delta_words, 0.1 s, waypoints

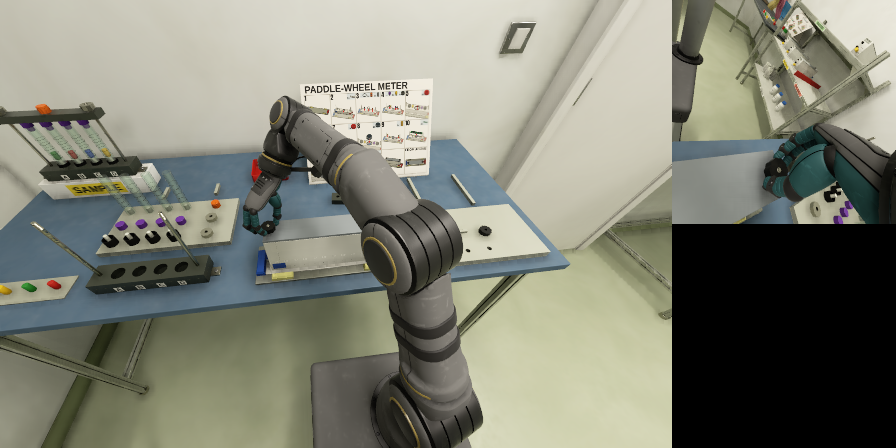R -144 389 357, 0 100 1, -69 0 -72, 22, tips 14 22 105, 20 56 106, 6 57 105. Base. Head -7 47. Camera 529, 0 73 68, 100 0 0

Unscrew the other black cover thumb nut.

R left 1 down 1 tipnear 1 cw 5 close 1t500499500i500501500m500501500 B500500500 E503500
